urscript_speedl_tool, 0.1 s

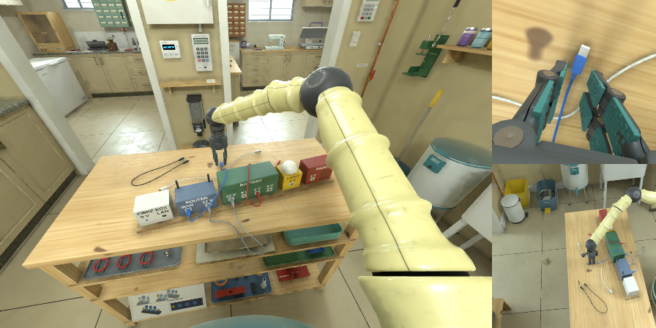R -128 579 765, 0 100 2, 99 0 13, 28. Base. Camera 631, 0 62 78, 100 0 0

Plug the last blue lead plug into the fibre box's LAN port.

speedl(in_tool([0.007, -0.002, 0.078, 0.00, -0.02, 0.13]), a=5)
rq_move(194)
set_base([0.000, 0.000, 0.00])
